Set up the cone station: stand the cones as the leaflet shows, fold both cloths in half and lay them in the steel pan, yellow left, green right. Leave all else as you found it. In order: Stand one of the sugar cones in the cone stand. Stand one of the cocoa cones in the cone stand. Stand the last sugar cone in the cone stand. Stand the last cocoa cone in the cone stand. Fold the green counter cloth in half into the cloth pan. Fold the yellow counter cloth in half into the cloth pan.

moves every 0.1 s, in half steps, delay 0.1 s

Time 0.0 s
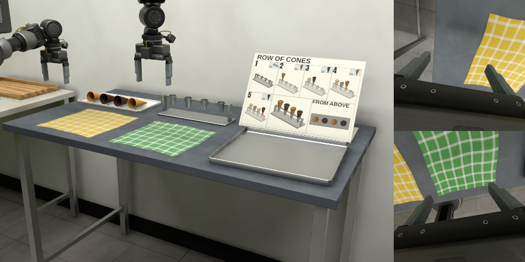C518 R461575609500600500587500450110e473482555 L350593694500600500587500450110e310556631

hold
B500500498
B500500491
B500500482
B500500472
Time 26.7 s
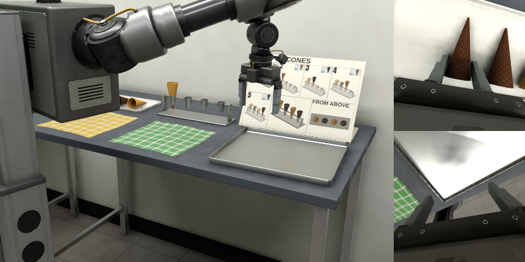C518 R544584558500600500571500430110e541497500 L395621732520591535587500450046e331536679

L508416494500508500500
L531402482499530502500
L557402466497556503500
L578414456497578503500e525460508
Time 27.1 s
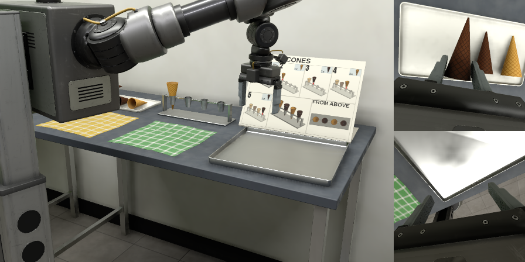C518 R543584558500600500571500430110e541497500 L400604729525592530576501435046e330529679

L586426449497588503500e538458511
L590436445496592505500
L589440444498594506500
L589444444501594508500
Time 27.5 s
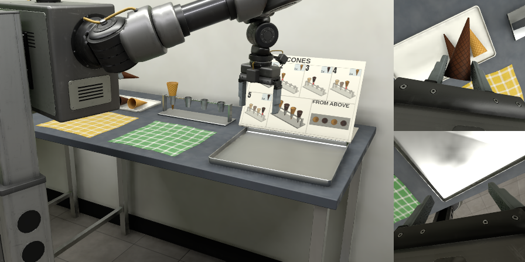C518 R544584558500600500571500430110e541497500 L417590718535593509524501403046e340522681

L587448442502592510500e603448510
L588452441503592513500e621428502
L586456444506592515500e631416489
L586460444512592517500e643414475
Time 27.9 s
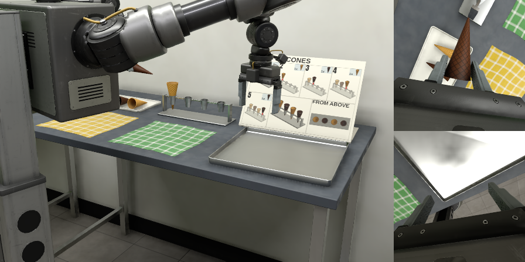C518 R544584558500600500571500430110e541497500 L434581706527596491461502408046e362509681

L587464445516592518500e647420461
L588470448520588519500e643436450
L589474449524588518500e635448443
L589478452531584516500
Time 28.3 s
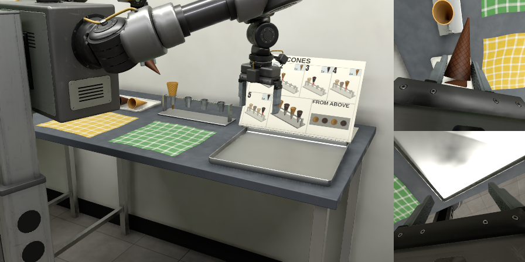C518 R544584558500600500571500430110e541497500 L451575696509599492414504448046e390495672

L591482456537582512500
L586488459542578509500
L582494464546574504500
L574502470548566498500
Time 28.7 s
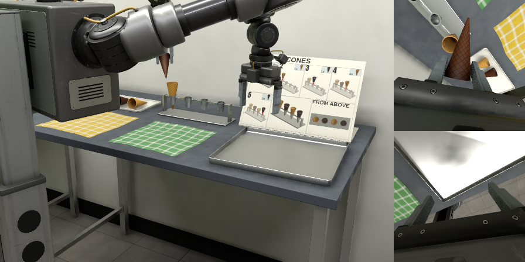C518 R544584558500600500571500430110e541497500 L469572687504598517400504502046e407489660

L569508477549562491500
L555514484550554484500
L546520489551548480500e489518517
L538524492549544476500e484534528
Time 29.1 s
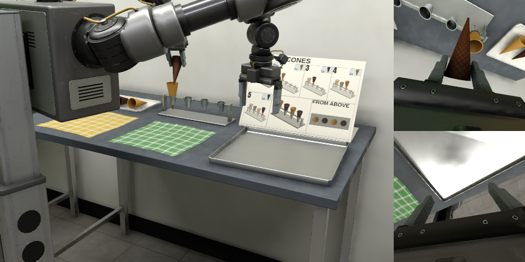C518 R544584558500600500571500430110e541497500 L481574683525586544409504542046e409488658

L535526493547542474500e482552537
L529522493543536476500e487548531
L526518493539530478500
L519510495527522483500
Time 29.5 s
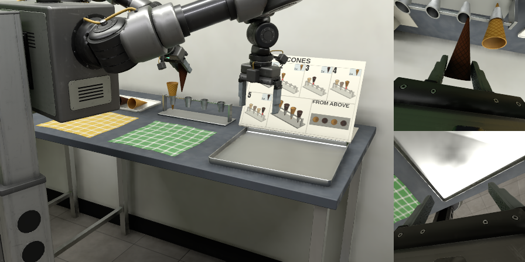C518 R544584558500600500571500430110e541497500 L487579682550565558424502565046e407497664

L512508495516516490500e490530518
hold
L500502500503502497500
L500500500501500498500
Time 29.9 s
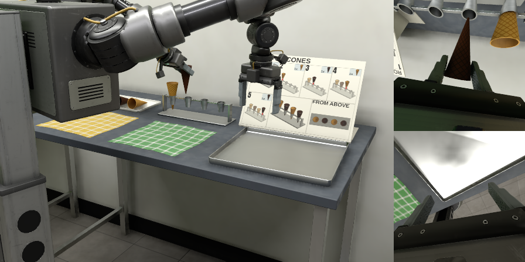C518 R544584558500600500571500430110e541497500 L489580681557558558428500570046e406500666

L500500500
hold
L503504505
L508512512
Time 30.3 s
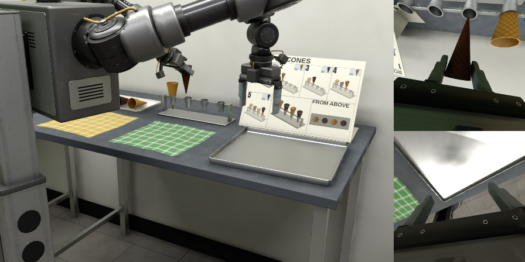C518 R544584558500600500571500430110e541497500 L489580681557557559428500570046e406501666

L510532516e501536511
L508554512e497560519
L504570508
L502572504
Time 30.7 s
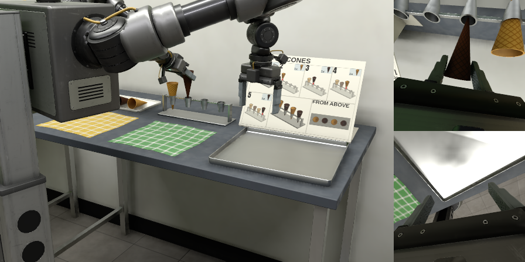C518 R544584558500600500571500430110e541497500 L491589684557558559428500570046e407511669

L500560500
L498544499e499542507
L498524499e495532509
L500510500e491524508
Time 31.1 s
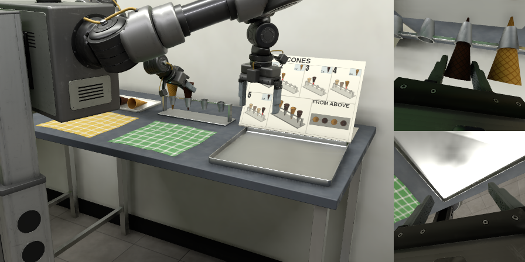C518 R544584558500600500571500430110e541497500 L491599684557557559428500570046e407519670

L500504500500502500509e495512506
Le493508505
L498500499500500500500
hold
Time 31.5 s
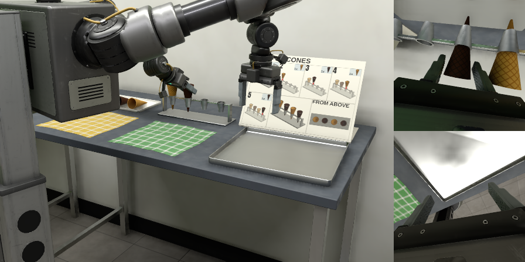C518 R544584558500600500571500430110e541497500 L491600684557557558429500570055e406521671

hold
hold
L494490495
L486478486
L472458474497498500500
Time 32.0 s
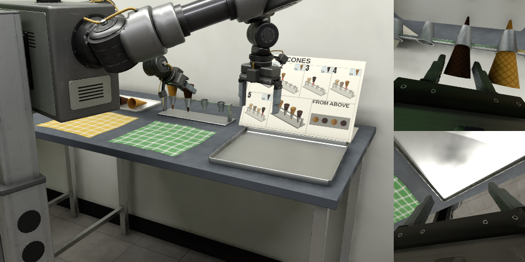C518 R544584558500600500571500430110e541497500 L489598682557558558429500570055e405520671

L464444468492494504503e497450495
L467436480477480512500e507438485
L474438497464468522505e516434477
L481442510454458527500e519438474
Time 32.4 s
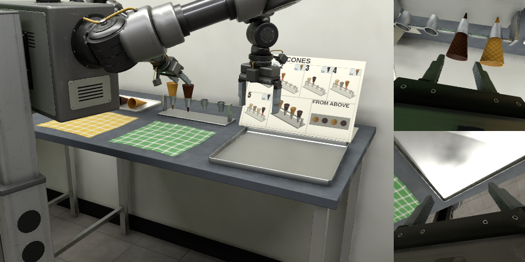C518 R543584558500600500571500430110e541497500 L483586679546569556421504561060e405509669

L481444513451456527500e522430467
L479448513448454525500e525430461
L477450512448452522503e527434455
L471458513449448515500e525448461
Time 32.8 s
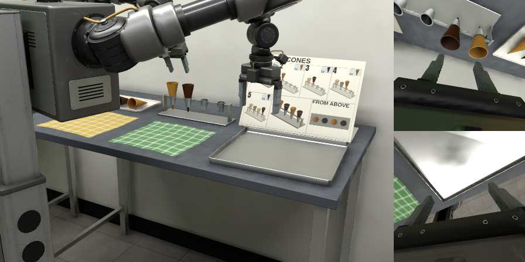C518 R544584558500600500571500430110e541497500 L479576682518591538406505532063e409496662

L467468514450442510500e516472474
L458484517452436504500e502492494
L453496518454430499500e487508513
L447508523457426493500e464512530
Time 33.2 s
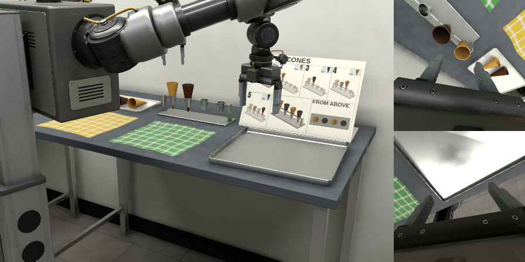C518 R544584558500600500571500430110e541497500 L472572685504599510401505488063e410493660

L445514525462422489500
L444520526466418487500
L447524526472416484500
L449528530478414482500
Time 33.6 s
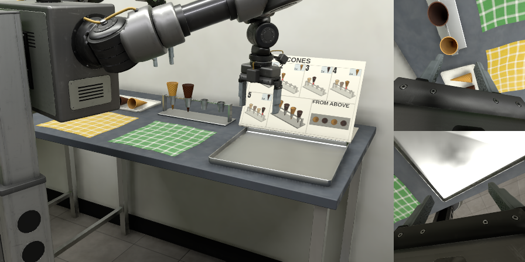C518 R544584558500600500571500430110e541497500 L461576690513599490423504436063e396499671

L449530533483412480500
L449534533488412483500e382550542
L449538533490410484500
L449544530494408485500
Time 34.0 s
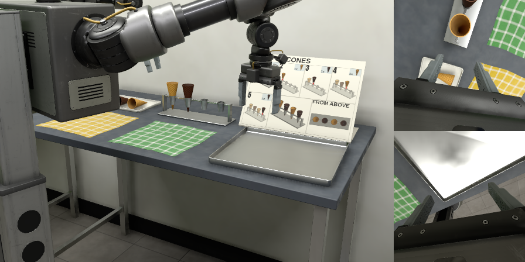C518 R543584558500600500571500430110e541497500 L451583697530595494474502403063e373510681

L446550528496408486500
L443554525498410490500
L441558524501412493500e445538504
L439562520501412496500e457532501
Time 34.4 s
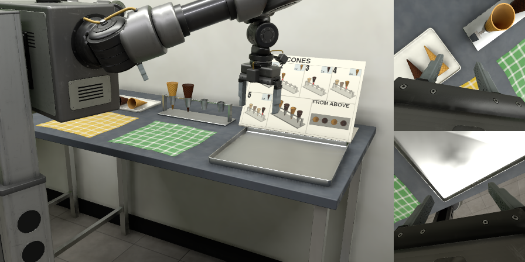C518 R543583558500600500571500430110e541497500 L440593703535593514536501407063e357520683

L439564517501412496500e476530501
L444558514501422496500
L453548513503434497500
L465534507501452498500
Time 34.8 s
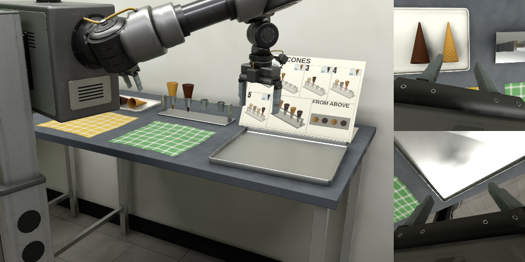C518 R544584558500600500571500430110e541497500 L429605706525592532579500439063e353526683

L478522505500470500500
L489510501500486500500
hold
hold
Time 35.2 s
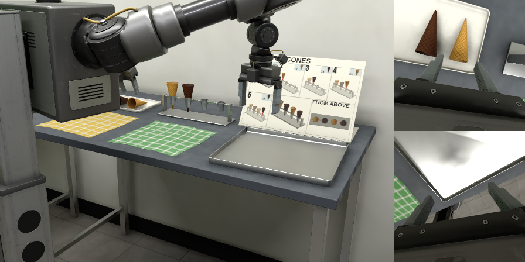C518 R544584558500600500571500430110e541497500 L426608707520591535587500451063e354527683

hold
L503508503
L505518507
L508536512
L512550517
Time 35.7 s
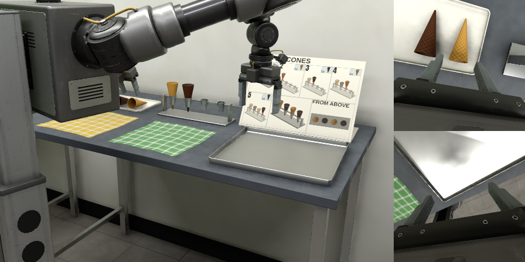C518 R544584558500600500571500430110e541497500 L427610707520591535587500451063e355529683

L513560521
L513558521500500500497e524528499
L510544516500500500496e518518500
L507526511
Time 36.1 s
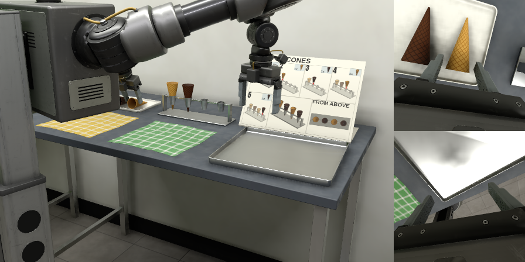C518 R544584558500600500571500430110e541497500 L429621712520592535587500451063e359535683

L502512504500500500497
hold
L500500500500500500497
hold
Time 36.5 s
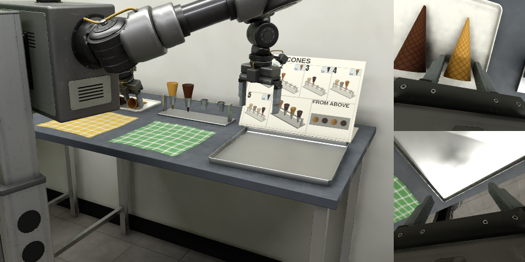C518 R544584558500600500571500430110e541497500 L430624712520592535587500451053e360536683

L500498500500500500497
hold
L500498500500500500497
hold
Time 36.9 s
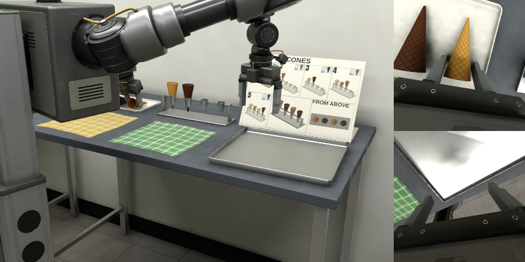C518 R544584558500600500571500430110e541497500 L430624712519592535587500451047e360536683

L500500500500500500497
hold
hold
hold
hold
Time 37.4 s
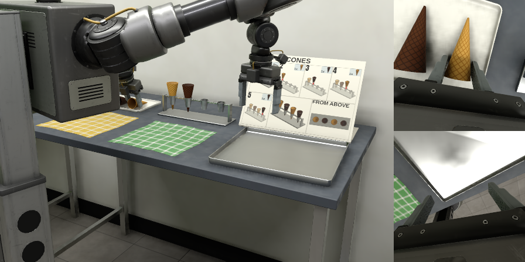C518 R544584558500600500571500430110e541497500 L430624713519592535587500451045e360536683

L501488498
L501470498
L501440498
L505418497500508500500
L524402486500532500500
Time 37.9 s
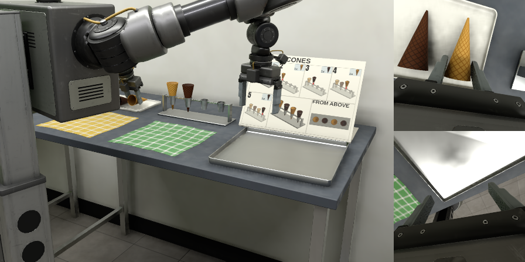C518 R544584558500600500571500430110e541497500 L430616712520592535587500450045e359531683

L544402472499558502500e496444499
L562412460499578504500e507448498
L570426457499588504500e523458498
L571438455499592504500e534462497
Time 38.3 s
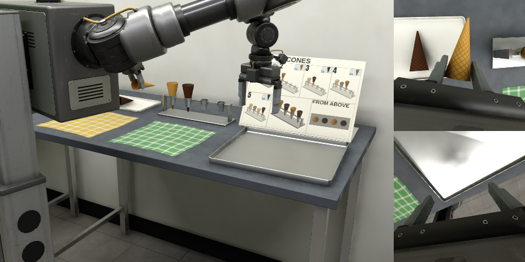C518 R543584558500600500571500430110e541497500 L439598706531592524559501419045e360521683

L570442454498592506500
L568444453501592508500
L568448453501592511500
L568454453504592514500
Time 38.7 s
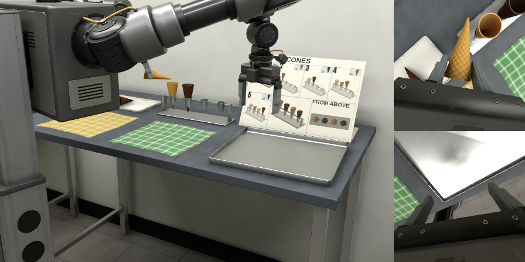C518 R543584558500600500571500430110e541497500 L453586697534594502500502400045e372513681

L568458453506592515500e620442462
L567462454510592516500
L567464457516590518500
L567470457522590518500
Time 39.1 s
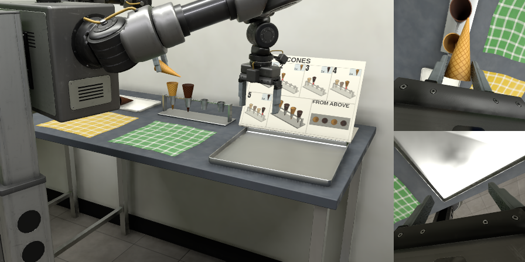C518 R544584558500600500571500430110e541497500 L466578688520597489441503420045e397502671

L570474459527588517500
L570480462531584516500
L571482465538582514500
L567488470542578509500
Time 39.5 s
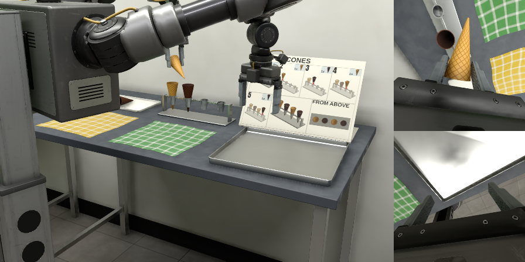C518 R544584558500600500571500430110e541497500 L480573679505600500405505468045e420495653

L565492476546574504500
L558502480548566498500
L554508485550560493500
L546516489551554485500
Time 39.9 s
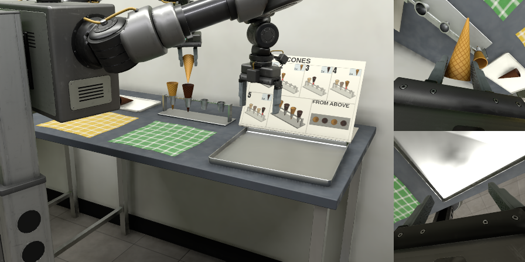C518 R544584558500600500571500430110e541497500 L492572674510595529402505519045e426491645

L540520492552550481500e486502517
L532524496550544477500e483522533
L529524496547542474500e484540541
L526522493543538476500e489538532
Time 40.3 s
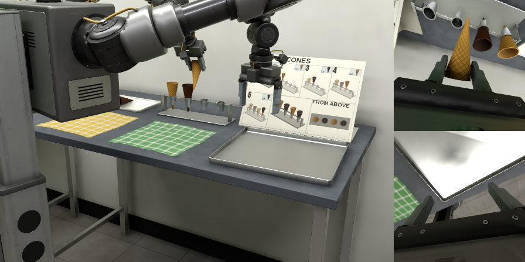C518 R544584558500600500571500430110e541497500 L500576673535578552415504552045e423494649

L522518495538532479500e491536526
L517512496526522485500e491532524
L510506498516514490500e493530520
L504502498
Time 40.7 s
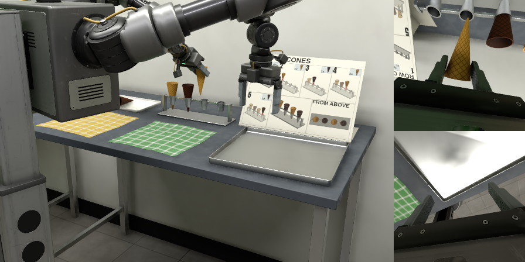C518 R544584558500600500571500430110e541497500 L504580672555560558427501568045e422500654

L500502500504502498500
L500498500501500498500
hold
hold
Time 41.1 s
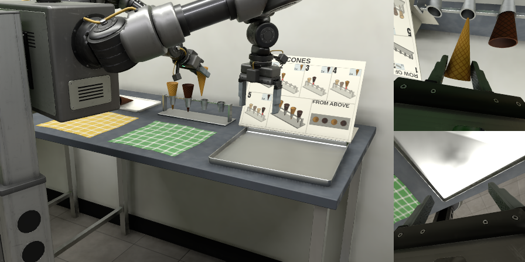C518 R544584558500600500571500430110e541497500 L505580671557557559428500570045e422501654

hold
hold
L499500502
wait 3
L506508508
L513522516
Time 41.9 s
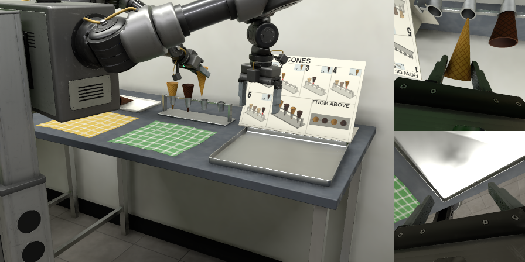C518 R544584558500600500571500430110e541497500 L505580672557557559428500570045e422501655

L513544516e502552517
L509564510e500564518
L503574505
L502568501
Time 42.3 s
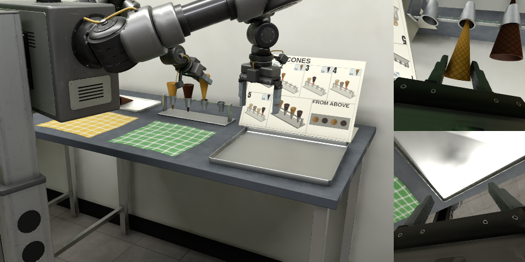C518 R544584558500600500571500430110e541497500 L507591675557557559428500569045e423512657

L500552497
L500534497e495532506
L498516499e490524509
L499508502498500499509e488518511
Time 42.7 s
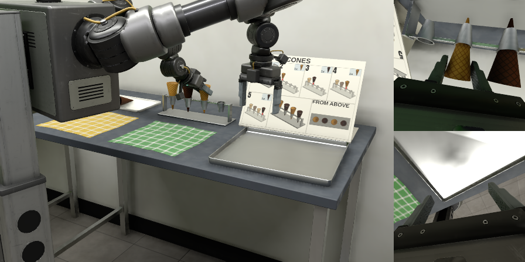C518 R544584558500600500571500430110e541497500 L507600674557557559428500570045e424520658

Le495508506
hold
hold
hold
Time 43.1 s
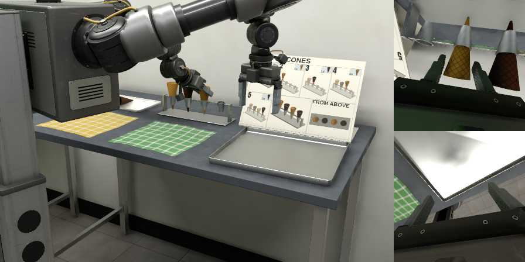C518 R544584558500600500571500430110e541497500 L507600674557557559428500570054e423521659

hold
hold
L492492494
L486480486
L473460473497500503500
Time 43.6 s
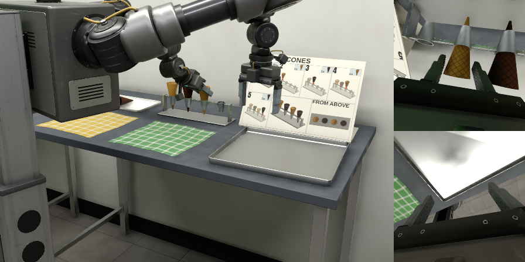C518 R544584558500600500571500430110e541497500 L506598673557557559428501570054e422519659

L464444462494500508500
L458428463479496516500
L455424473464490522500
L439440501454468509500
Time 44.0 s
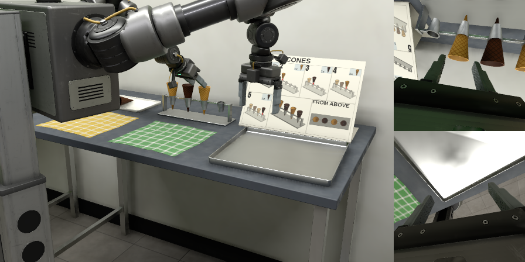C518 R544584558500600500571500430110e541497500 L498585667550569552426503568054e418508661

L420466527451444488500e441470534
L409490547452426473500e430492543
L406500554456418466500e428488539
L404510553460416464500e428494536
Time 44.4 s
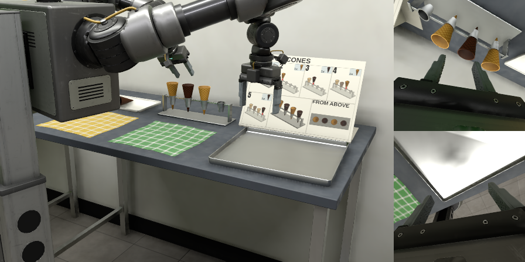C518 R544584558500600500571500430110e541497500 L482581674539579547408531524054e405504668

L408512551463418464500e425504537
L408516551463418464500e422502534
L408518551463416464500e420502530
L408520551465416463500e419510529
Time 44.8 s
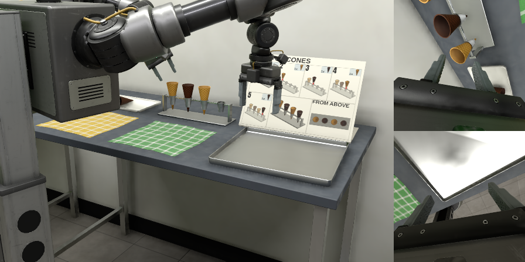C518 R544584558500600500571500430110e541497500 L464584685533582547423552463054e390504675

L408524551465416463500e413526529
L408526551467416465500e410532527
L409528550467416465500e410532521
L409530550468414466500e411534517
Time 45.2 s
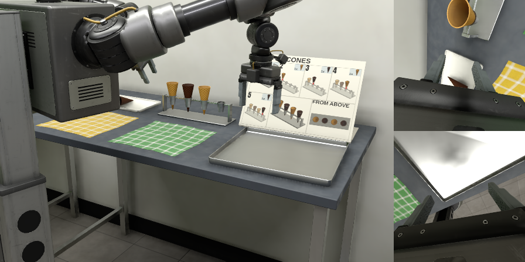C518 R544584558500600500571500430110e541497500 L446589695527586544472551419054e372510681

L409534550470414464500e413532511
L411536548471414466500
L411540548471414466504
L409542550471414466500
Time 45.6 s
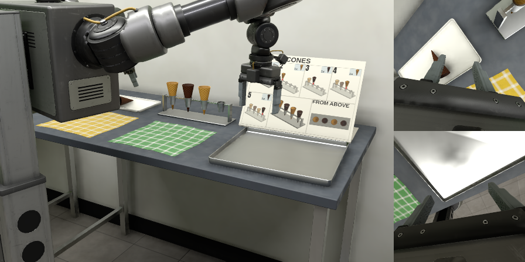C518 R544584558500600500571500430110e541497500 L428596705523589540534531412054e355517683

L412544549473414467507
L421544541476424472500
L437538536481436476500
L454528524487454484500
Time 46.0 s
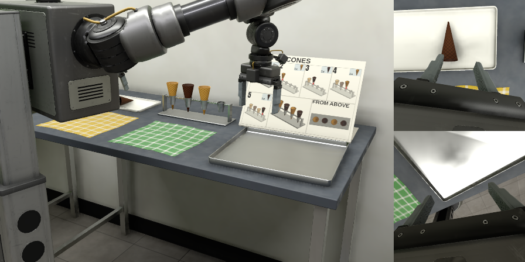C518 R543584558500600500571500430110e541497500 L412605714520591536579506440061e341524682

L472516515491470490500e478508495
L488506505e490498497
L495502503498496499500e494498498
L500500500e502500501
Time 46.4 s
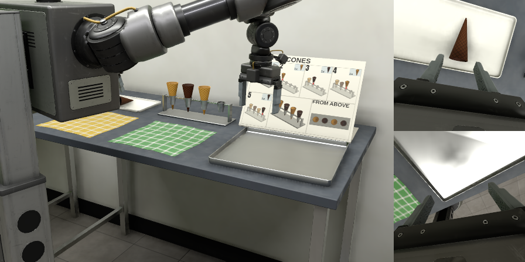C518 R544584558500600500571500430110e541497500 L408607716520592535587500451061e338525681

Le501498498
hold
hold
hold
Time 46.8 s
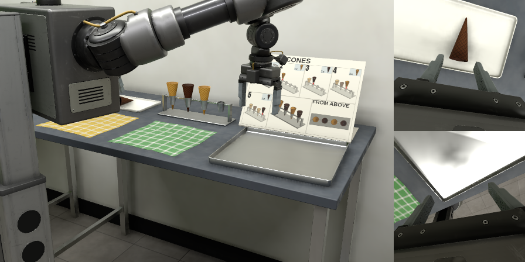C518 R544584558500600500571500430110e541498499 L409607716519592535587500451061e338525681

L500508503
L505520507
L508538515e516510506
L512550517
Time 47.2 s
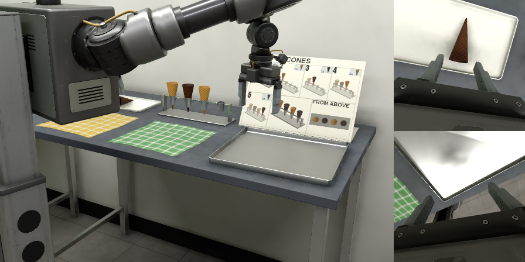C518 R544584558500600500571500430110e541497500 L409611718519592535587500451061e340527681

L513558521501500498500
L512560520501500498497
L510544516501500498496
L505528509
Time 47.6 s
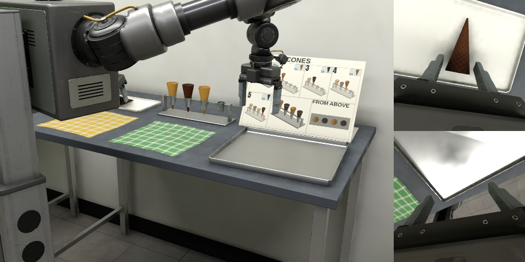C518 R544584558500600500571500430110e542497500 L412622722520592535587500451059e344532682

L502512504
L502504501500500500497
hold
L500500500500500500497
